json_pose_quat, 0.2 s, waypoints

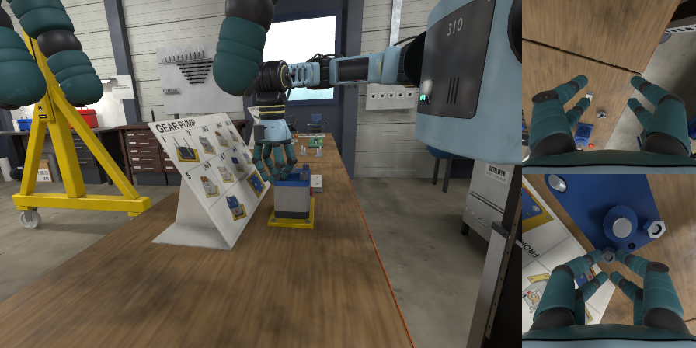R 411 -106 124, 0 -1 -100, -84 55 -1, 14, tips 18 -15 131, 19 15 131, -19 9 131, -19 -9 131. L 379 376 310, 0 0 -100, -96 -27 0, 57, tips 18 37 131, 19 -36 131, -19 -37 131, -19 37 131. Base. Camera 311 475 294, 21 -94 -27, -98 -21 -5
{"right": {"position": [0.411, -0.106, 0.124], "rotation": [0.001, -0.475, 0.880, -0.003], "gripper": 0.014, "thumb": [0.018, -0.015, 0.131], "index": [0.019, 0.015, 0.131], "middle": [-0.019, 0.009, 0.131], "ring": [-0.019, -0.009, 0.131]}, "left": {"position": [0.379, 0.376, 0.310], "rotation": [0.000, -0.797, 0.603, 0.001], "gripper": 0.057, "thumb": [0.018, 0.037, 0.131], "index": [0.019, -0.036, 0.131], "middle": [-0.019, -0.037, 0.131], "ring": [-0.019, 0.037, 0.131]}, "base": [0.000, 0.000, 0.000]}

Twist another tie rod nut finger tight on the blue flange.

{"right": {"position": [0.412, -0.105, 0.122], "rotation": [0.002, -0.474, 0.881, -0.002], "gripper": 0.015, "index": [0.019, 0.017, 0.131], "middle": [-0.019, 0.004, 0.131], "ring": [-0.019, -0.004, 0.131]}, "left": {"position": [0.380, 0.376, 0.310], "gripper": 0.058, "index": [0.019, -0.037, 0.131]}}
